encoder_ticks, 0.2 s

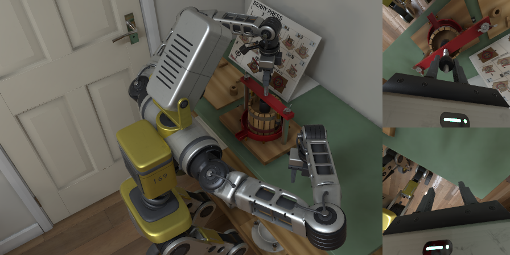R joints 121 71 -116 129 -80 86 12, 330 -271 151, 0 0 -100, 69 -73 0, 58. L joints 116 24 -99 85 -67 94 13, 461 83 262, 0 0 -100, 73 68 0, 31. Torso joints 330. Base. Camera -283 -771 1198, 31 62 -72, 85 -52 -9
3422,2857,726,3519,1133,3030,2186,58,3365,2318,924,3018,1288,3118,2199,31,330,0,0,2048

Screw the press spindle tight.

3422,2856,726,3518,1133,3030,2186,58,3339,2322,960,3014,1267,3140,1896,0,330,0,0,2048
